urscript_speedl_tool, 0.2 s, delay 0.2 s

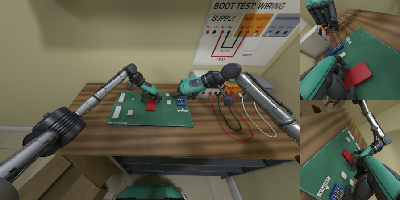R 162 356 355, -2 94 33, -100 -3 2, 25, tips 16 19 107, 17 75 108, 6 44 74, -10 40 66, -21 39 59. L 5 439 404, 0 100 -7, -100 1 5, 26, tips 16 -19 107, 16 -76 108, 6 -43 69, -10 -41 61, -21 -40 55. Base. Head 0 36. Camera 454, 0 72 70, 100 0 0

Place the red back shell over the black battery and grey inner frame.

speedl(in_tool([0.000, 0.000, 0.000, 0.00, 0.00, 0.00]), a=5) # right
rq_move(188) # right
set_thumb([0.000, 0.000, 0.000]) # right
set_index([0.000, 0.000, 0.000]) # right
set_middle([0.000, 0.000, 0.000]) # right
set_ring([0.000, 0.000, 0.000]) # right
set_little([0.000, 0.000, 0.000]) # right
speedl(in_tool([0.004, 0.000, -0.026, 0.00, 0.00, 0.00]), a=5) # left
rq_move(178) # left
set_thumb([0.000, 0.000, 0.000]) # left
set_index([0.000, 0.000, 0.000]) # left
set_middle([0.000, 0.000, 0.007]) # left
set_ring([0.000, 0.001, 0.009]) # left
set_little([-0.001, 0.000, 0.005]) # left
set_base([0.000, 0.000, 0.00])
set_head([0.00, 0.00])
